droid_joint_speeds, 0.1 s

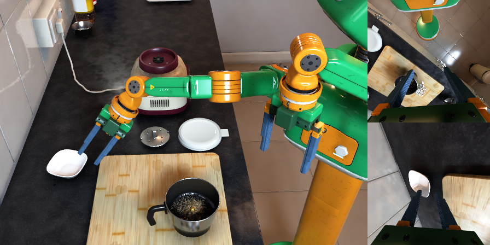R joints 113 2 112 72 93 50 65, 507 -449 59, 57 -28 -77, -39 74 -55, 37. L joints 141 -12 -106 35 -39 115 -128, 330 -16 223, 0 0 -100, 0 100 0, 80. Torso joints 745. Camera 864 207 775, -56 -52 -65, -68 74 0

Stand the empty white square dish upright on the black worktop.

[0.38, -0.17, -0.30, 0.11, -0.34, 0.37, 0.21, 0.17, -0.01, -0.03, -0.01, -0.05, -0.01, 0.02, -0.02, 0.00, 0.000]
